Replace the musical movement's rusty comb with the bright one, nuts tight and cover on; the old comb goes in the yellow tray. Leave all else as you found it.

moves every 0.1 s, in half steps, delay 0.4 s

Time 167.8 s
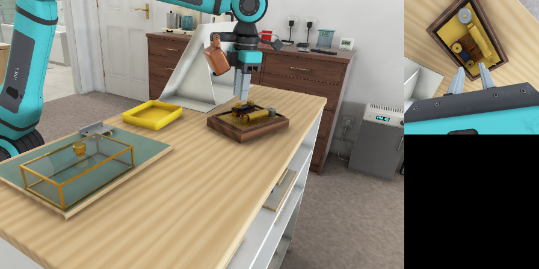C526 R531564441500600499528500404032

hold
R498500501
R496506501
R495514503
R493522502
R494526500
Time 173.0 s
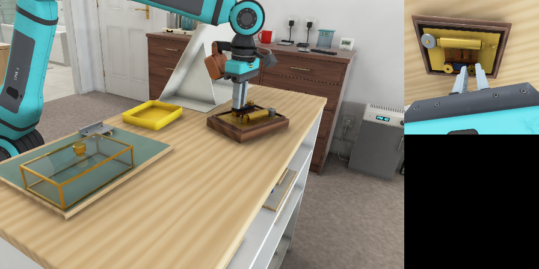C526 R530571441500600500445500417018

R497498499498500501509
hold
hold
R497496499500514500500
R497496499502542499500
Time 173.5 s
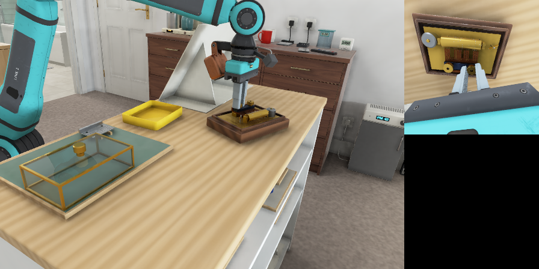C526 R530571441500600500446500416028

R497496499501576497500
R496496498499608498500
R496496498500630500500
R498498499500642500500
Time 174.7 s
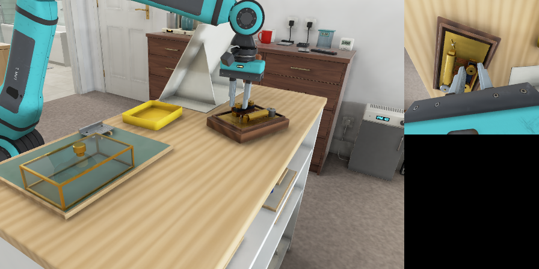C526 R530571441500600500411500545027

R497498501501646498500
R498500502500646500500
R498498502498648500500
R498498501498648501500
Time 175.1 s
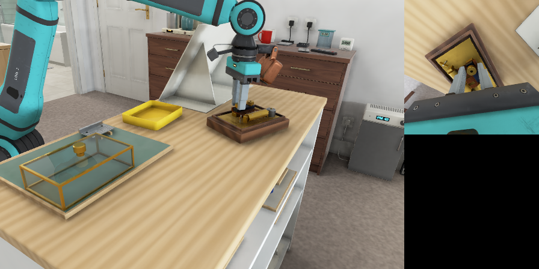C526 R530571441500600500474500596027

R498496501500646500500
R497496500500646500500
R498496499500646500500
R498496499500646500500
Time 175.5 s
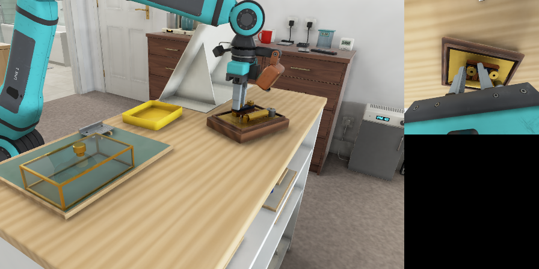C526 R530571441500600500554500584027

R499496498500646500500
R498496498500646500500
R498496498500646500500
R497498499500646500500
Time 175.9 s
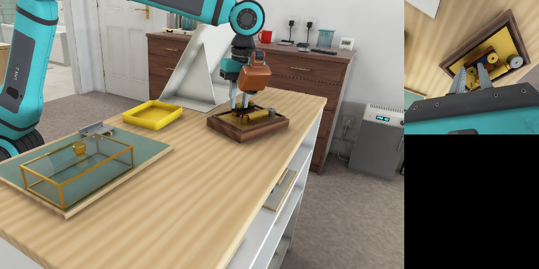C526 R530571441500600500599500517027

R497498499500636500500
R497496500500618500500
R497496501500586500500
R497496501500550500500
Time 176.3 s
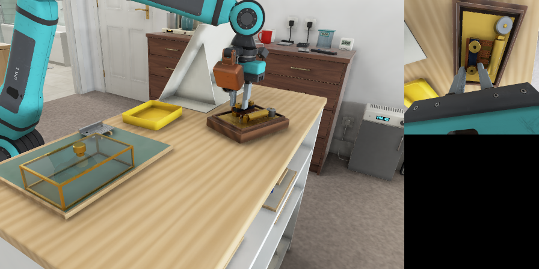C526 R530571441500600500579500438027

hold
hold
hold
hold
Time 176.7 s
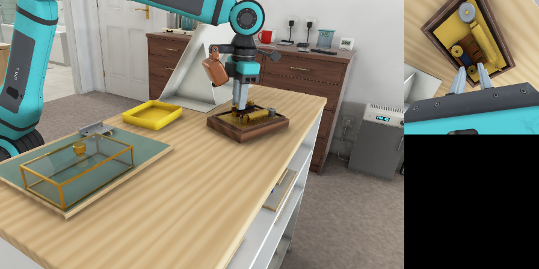C526 R530571441500600500527500404027

R498498498500500500485
hold
hold
hold
R498498500500496500500
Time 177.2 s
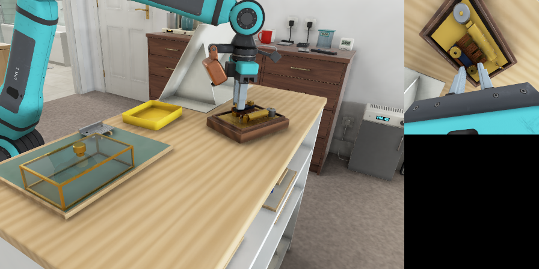C526 R530571442500600500521500402027

R498498500500474500500
R498498500500444500500
R498498500500406500500
R500498500500378500500
R500498500500362500500
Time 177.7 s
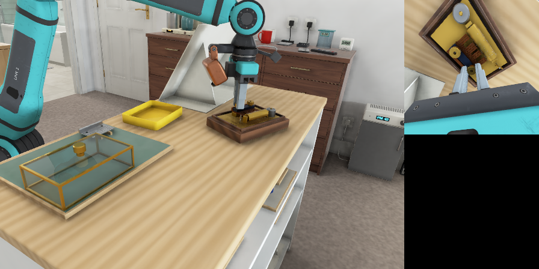C526 R530571441500600500522500403018

R500498500500356500500
R500498500500354500500
R498498501500354500500
R498498501500354500500
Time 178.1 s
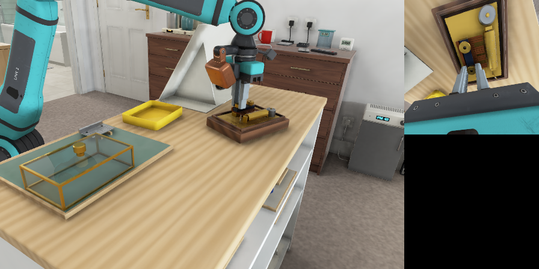C526 R530571441500600500568500427018

R498498500500354500500
R498498500500354500500
R500498500500354500500
R499498502500354500500
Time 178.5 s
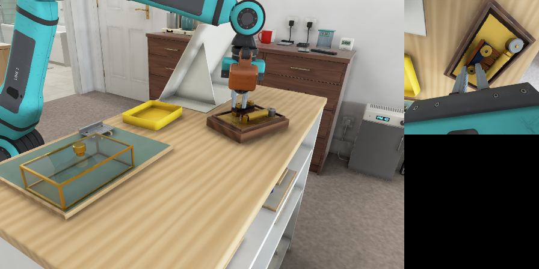C526 R530571441500600500600500501018

R499498501500354500500
R497498500500354500500
R497498499500352500500
R496498499500352500500
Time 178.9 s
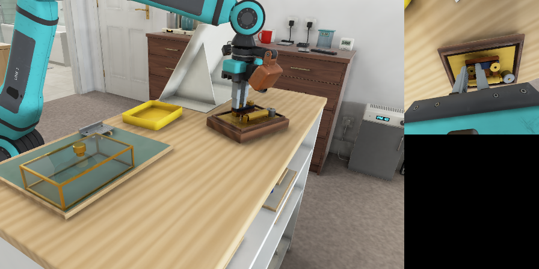C526 R530571441500600499567501575018

R496498500500354500500
R496496499500354500500
R496496498499354502500
R496498499499354502500
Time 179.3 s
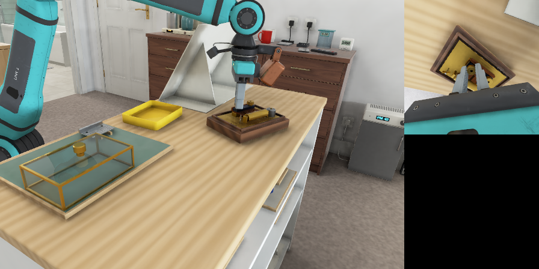C526 R530571441500600499489501599018

R497498500499354501500
R497498499501354502500
R497498499501352502500
R498498500500352502500
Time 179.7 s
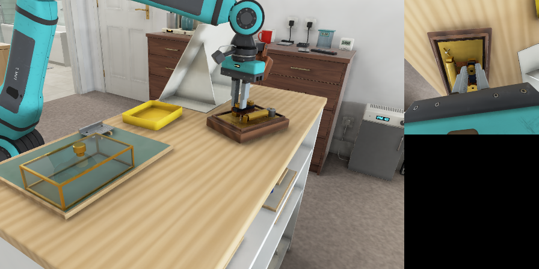C526 R530571441501600500419501559018

R496498500500356502500
R496498501499374502500
R496498500499396502500
R497498500499432502500
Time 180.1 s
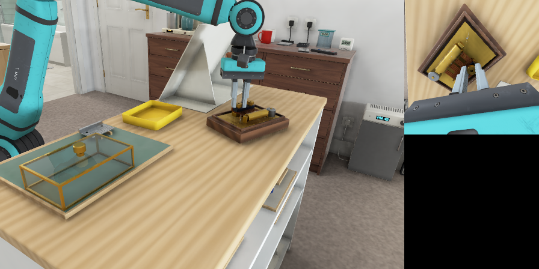C526 R530571442501600500402501480018

hold
hold
hold
R496498500500500500500
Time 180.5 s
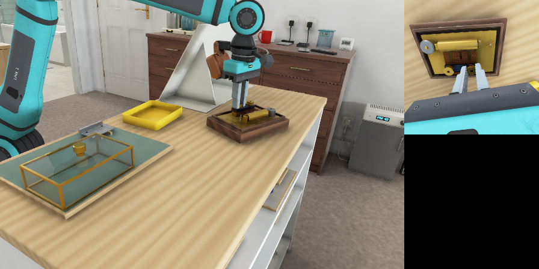C526 R530571441500600500438500422018

hold
R496498500500500500514
R496498500500500500509
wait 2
R499498498500516500500
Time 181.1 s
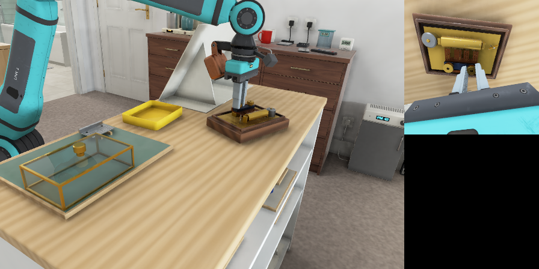C526 R530571441500600500446500416018

R499498498500542500500
R499498498500576500500
R499498498500608500500
R499496499500630500500
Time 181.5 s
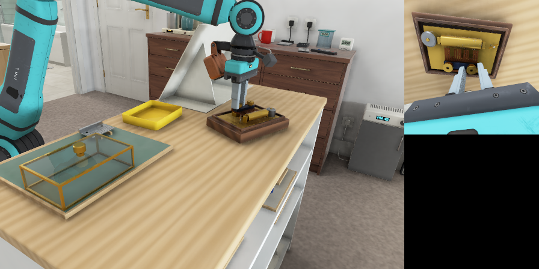C526 R530571442500600500446500416027

R498496499501640498500
R498496499501644498500
R496498499501646498500
R496498500500648500500
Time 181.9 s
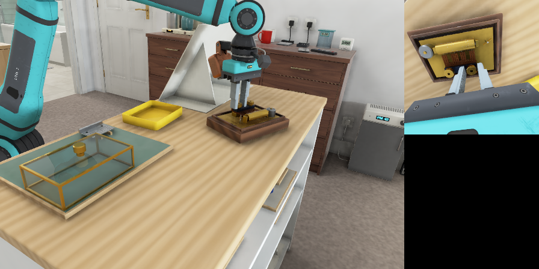C526 R530571442500600500420500439027

R498498500500648500500
R498496501500646500500
R499496498499646498500
R499496499499646499500
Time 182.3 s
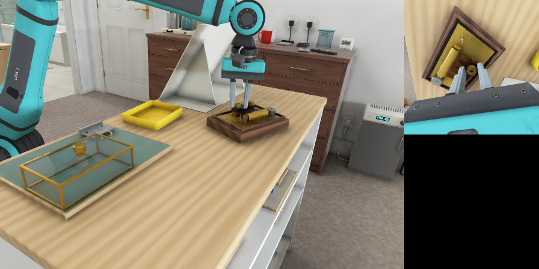C526 R530571442500600500401500516027

R498498499498646499500
R498498499500646500500
R498498500500646498500
R498496498500646498500
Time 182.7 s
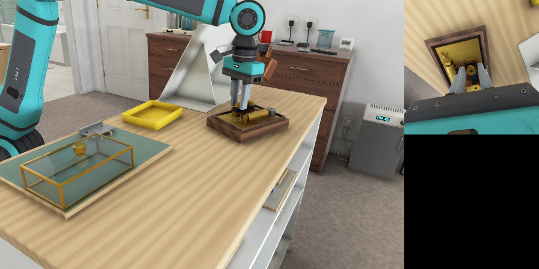C526 R530571442500600500445500584027

R498496499499646498500
R497496499500646500500
R496496498500646500500
R496496499500646500500
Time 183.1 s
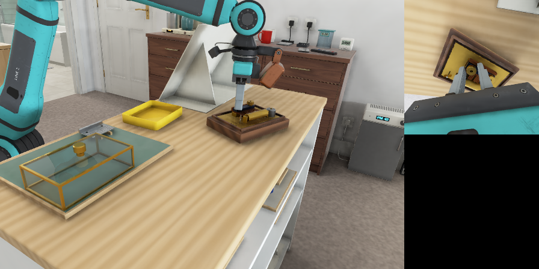C526 R530571441500600500525500597027

R496496498500648500500
R498496499500648500500
R498496500500646500500
R498496500500646500500
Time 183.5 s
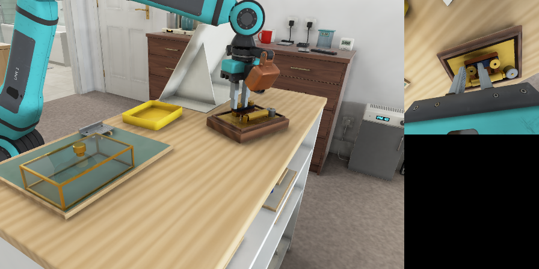C526 R530571441500600500589500546027

R497496499500646500500
R499498498500636500500
R499498499500618500500
R498498499500586500500
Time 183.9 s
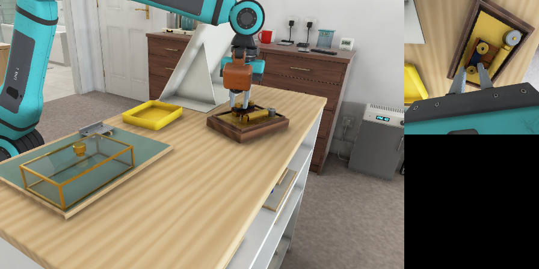C526 R530571441500600500594500465027

R496498498500550500500
hold
hold
hold
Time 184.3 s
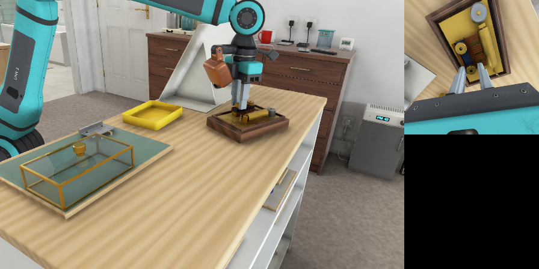C526 R530571441500600500542500409027

R498496500
R498496500500500500485
hold
hold
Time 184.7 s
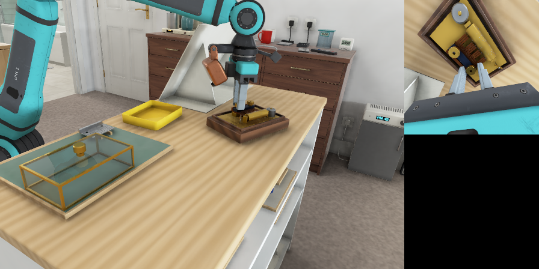C526 R530571441500600499521500402027

hold
R498498500500496498500
R498498500500472498500
R498498500500442500500
R498498500500406500500
R498498499500380500500
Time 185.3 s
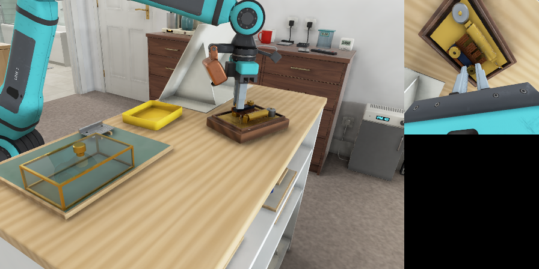C526 R530571441500600499521500402018

R498498499500364500500
R498498499500356500500
R499498498500354500500
R497498499500354500500
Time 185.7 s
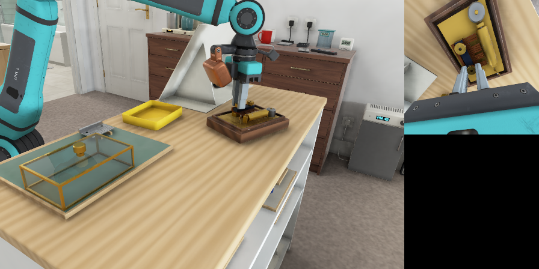C526 R530571441500600500553500415018

R497498499500354500500
R498500500500354500500
R498500500500354500500
R497500501500354500500
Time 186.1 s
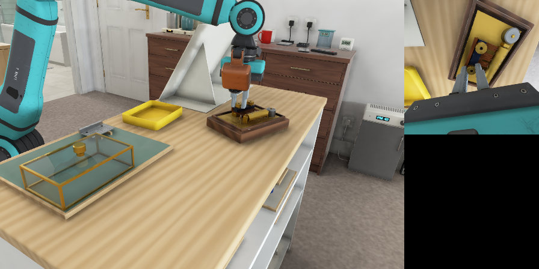C526 R530571441500600500598500480018

R497500501500354500500
R497500500500352500500
R497500502500352500500
R496500502500354500500
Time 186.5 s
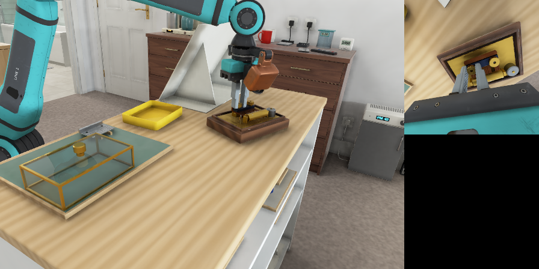C526 R530571441500600500581500559018

R498500500500354500500
R498500500500354500500
R498500500500354500500
R498500499500354500500
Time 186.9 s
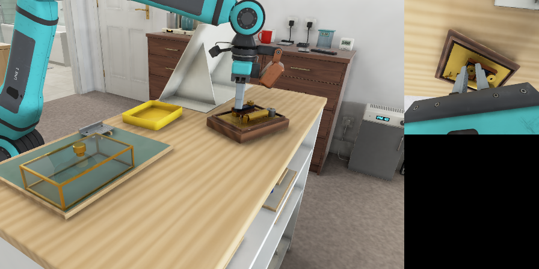C526 R530571441500600500510500599018

R497500500500354500500
R497500500500352500500
R497500499500352500500
R498500501500354500500
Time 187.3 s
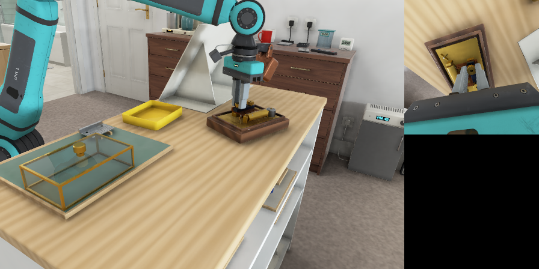C526 R530571441500600500433500575018

R498500500500354500500
R498500500500358500500
R498500499500372500500
R497500501500394500500
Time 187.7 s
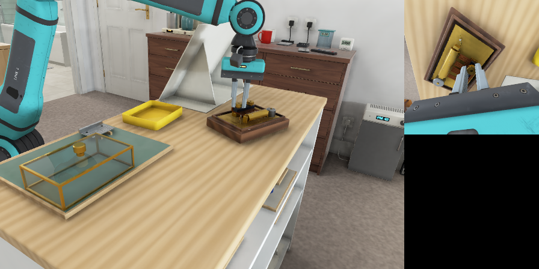C526 R530571441500600500400500500018

R497500500500432500500
hold
hold
hold
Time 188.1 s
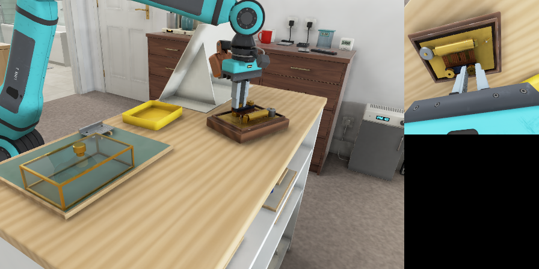C526 R530571441500600500429500430018

hold
R498500501500500500515
R498500501500500500509
hold
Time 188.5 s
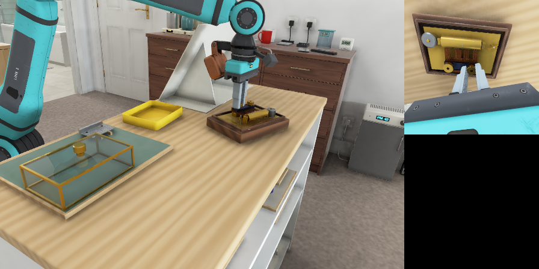C526 R530571441500600500446500416018

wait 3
R497498499500506500500
R496496498500528500500
R498496497500558500500
R499496498500594500500
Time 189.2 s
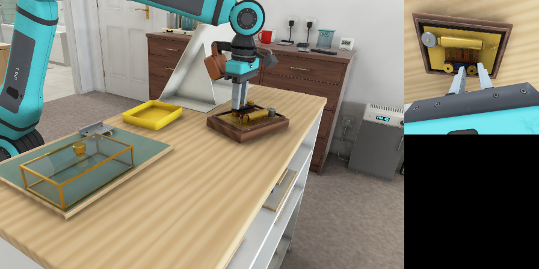C526 R530571442500600500446500416027

R499496498499620498500
R497496500499638499500
R497496501500644500500
R498496499501646498500
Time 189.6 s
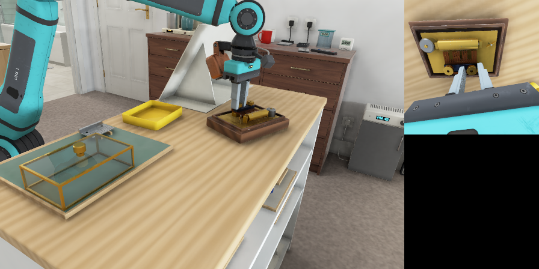C526 R530571441500600500431500427027

R498496500500646498500
R498496498500646498500
R496496499500646500500
R496498497502646499500
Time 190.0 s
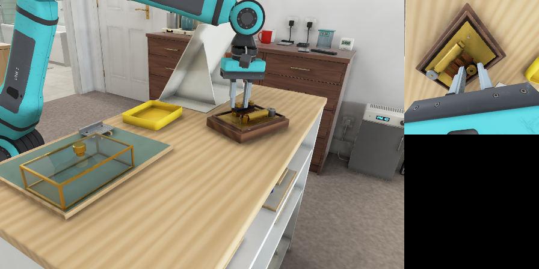C526 R530571442500600500400500495027

R496498498500646500500
R498498499500646500500
R497498501500646500500
R498498499501646498500
